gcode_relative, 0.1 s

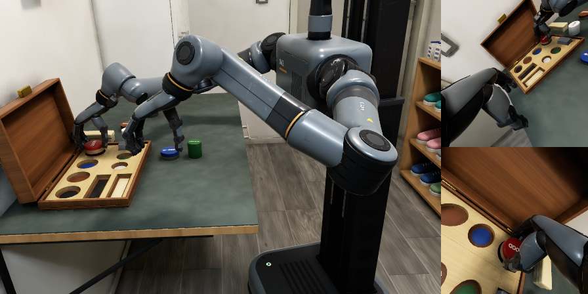R 710 -119 847, 0 0 -100, 98 -20 0, 50, tips 17 13 124, 26 78 125, 6 80 125, -15 72 121. L 521 217 963, 0 0 -100, -94 35 0, 72, tips 17 -2 124, 28 -91 125, 6 -91 125, -17 -91 121. Base. Camera 535 991 1296, -18 -89 -41, -98 21 -4

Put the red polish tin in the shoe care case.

T1 G91 G1 X-0.6 Y0.1 Z-2.8 A0.0 B0.0 C0.0 S35.0
